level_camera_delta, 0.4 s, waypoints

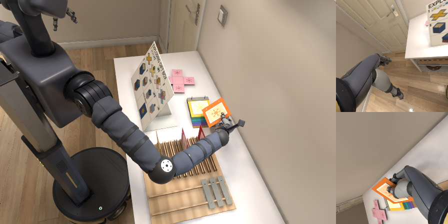R 333 863 687, -9 14 99, 71 70 -4, 0, tips 16 40 124, 23 54 126, 8 52 125, -10 43 56, -22 42 51. L -501 660 1096, 0 100 0, -66 0 -75, 96, tips 15 12 123, 21 -106 124, 4 -106 125, -13 -107 122, -28 -104 102. Base. Camera 1002, 5 78 63, 100 -6 0

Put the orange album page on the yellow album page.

R476524568484509548501t502523489i498488495m497487493r500500500l500500500 L499500500 B500500500
